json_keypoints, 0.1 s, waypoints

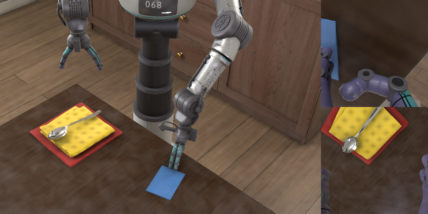R 326 -202 1006, 0 0 -100, -2 100 0, 83, tips 0 -50 96, 8 49 97, -8 49 97. L 426 62 767, 24 -11 -96, -89 38 -26, 19, tips 0 -15 63, 8 -45 99, -8 -45 99. Camera 1342 -39 1713, -77 4 -64, 2 100 3
{"right": {"points": [326.3, -202.2, 1125.5, 327.1, -253.8, 1005.6, 325.3, -150.6, 1005.5], "thumb": [0.0, -49.8, 96.1], "index": [7.6, 49.0, 96.9], "middle": [-7.6, 49.0, 96.9]}, "left": {"points": [397.2, 74.5, 882.7, 409.0, 69.1, 761.8, 443.1, 54.3, 772.0], "thumb": [0.0, -15.2, 63.4], "index": [7.6, -45.0, 98.8], "middle": [-7.6, -45.1, 98.8]}}

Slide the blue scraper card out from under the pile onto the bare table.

{"right": {"points": [325.6, -202.1, 1126.0, 326.6, -253.7, 1006.0, 324.8, -150.5, 1006.0]}, "left": {"points": [394.5, 75.3, 909.4, 406.8, 70.0, 788.8, 438.9, 55.1, 798.3], "thumb": [0.0, -16.3, 64.6], "index": [7.6, -43.5, 99.3], "middle": [-7.6, -43.5, 99.3]}}
